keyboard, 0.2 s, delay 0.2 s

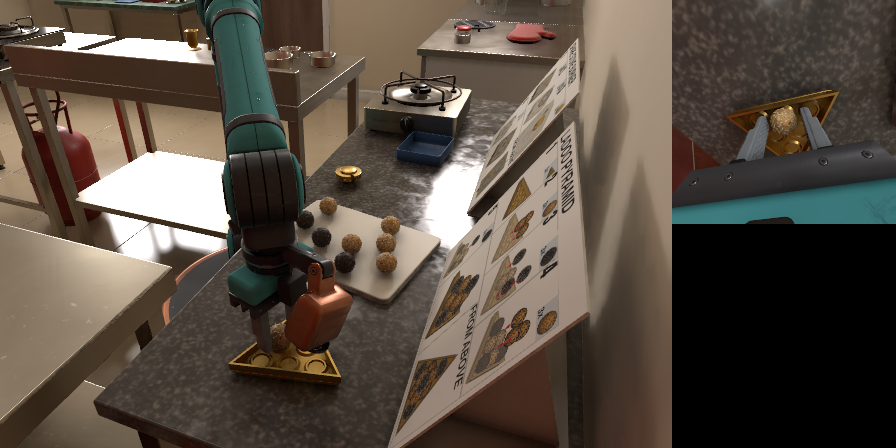R -87 496 519, 0 100 1, 64 -1 77, 45. Camera 528, -1 53 85, 100 2 0

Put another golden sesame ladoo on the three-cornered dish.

> r15 w1
